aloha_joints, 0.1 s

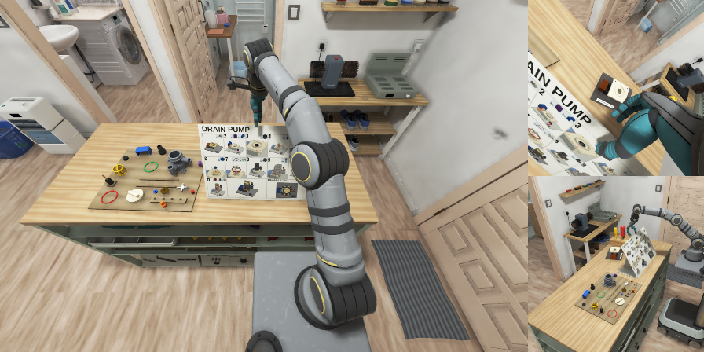R joints -12 42 18 40 -19 86 26, 556 183 277, -38 1 -93, 93 -3 -38, 46, tips 13 10 104, 18 69 105, 3 69 106. Torso joints 593. Base. Head 0 53. Camera 14 159 677, 60 0 -80, 0 -100 0
[-0.217, 0.726, 0.318, 0.705, -0.326, 1.497, 0.447, 0.57, 0.013, 0.010, 0.104, 0.018, 0.069, 0.105, 0.003, 0.069, 0.106, 0.593, 0.000, 0.000, 0.000, -0.001, 0.924]

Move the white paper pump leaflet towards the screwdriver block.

[-0.194, 0.651, 0.322, 0.897, -0.313, 1.384, 0.481, 0.57, 0.012, 0.010, 0.104, 0.018, 0.069, 0.105, 0.004, 0.069, 0.106, 0.593, 0.000, 0.000, -0.001, 0.001, 0.924]
